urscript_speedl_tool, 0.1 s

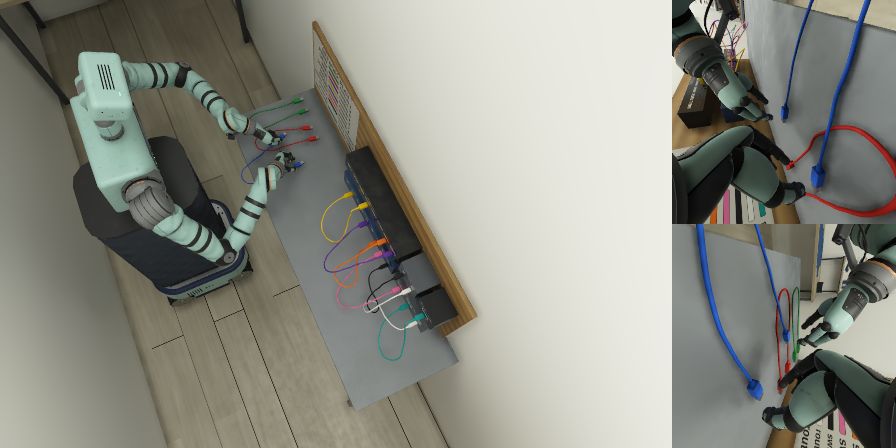R -121 1679 866, 67 71 22, -31 0 95, 17, tips 13 19 104, 13 60 106, 6 37 62. L -191 1677 978, 48 71 51, -73 0 69, 16, tips 13 -19 104, 12 -59 106, 6 -36 63. Base. Camera 2576, 2 94 35, 100 -2 0

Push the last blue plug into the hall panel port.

speedl(in_tool([0.018, 0.007, 0.018, -0.25, 0.01, -0.25]), a=5) # right
rq_move(201) # right
set_thumb([0.000, 0.000, 0.000]) # right
set_index([0.000, 0.000, 0.000]) # right
set_middle([0.000, 0.000, 0.000]) # right
speedl(in_tool([0.013, 0.000, 0.035, 0.00, 0.00, 0.00]), a=5) # left
rq_move(204) # left
set_thumb([0.000, 0.000, 0.000]) # left
set_index([0.000, 0.000, 0.000]) # left
set_middle([0.000, 0.000, 0.000]) # left
set_base([0.000, 0.000, 0.00])
